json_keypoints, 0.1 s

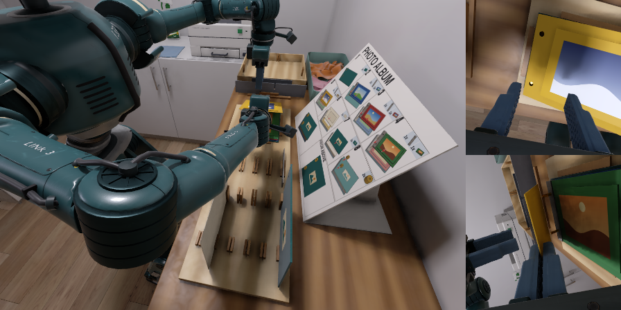R 443 163 959, -1 93 -36, 0 -36 -93, 2. L 423 294 984, 0 0 -100, 1 -100 0, 50. Base. Camera 476 -388 1316, -15 69 -71, 98 20 -2
{"right": {"points": [443.5, 51.5, 1001.8, 442.5, 167.4, 969.0, 442.6, 159.4, 948.1]}, "left": {"points": [423.0, 294.2, 1104.0, 423.3, 259.2, 984.1, 422.7, 328.8, 984.0]}, "base": [0.0, 0.0, 0.000]}

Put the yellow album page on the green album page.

{"right": {"points": [443.4, 51.5, 996.8, 442.4, 167.1, 963.0, 442.5, 159.9, 944.3]}, "left": {"points": [423.0, 294.1, 1104.0, 423.3, 259.1, 984.1, 422.8, 328.7, 984.0]}, "base": [0.2, -0.1, 0.000]}
